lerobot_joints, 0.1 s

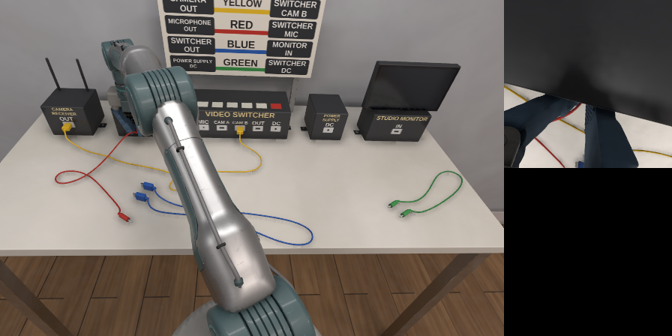R joints -48 56 49 0 75 -152, 516 549 43, -1 0 -100, 35 -94 0, 10. Torso joints 34. Base. Camera -135 -13 637, 71 19 -68, 31 -95 5
{"j1.pos": -48.4, "j2.pos": 56.3, "j3.pos": 48.7, "j4.pos": 0.1, "j5.pos": 75.2, "j6.pos": -152.2, "grip.pos": 11, "t1.pos": 34.5, "forward.pos": 0.0, "left.pos": 0.0, "turn_left.pos": 0.0}

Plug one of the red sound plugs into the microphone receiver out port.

{"j1.pos": -48.3, "j2.pos": 56.7, "j3.pos": 47.9, "j4.pos": -0.1, "j5.pos": 75.2, "j6.pos": -152.1, "grip.pos": 0, "t1.pos": 34.5, "forward.pos": 0.1, "left.pos": 0.0, "turn_left.pos": 0.0}
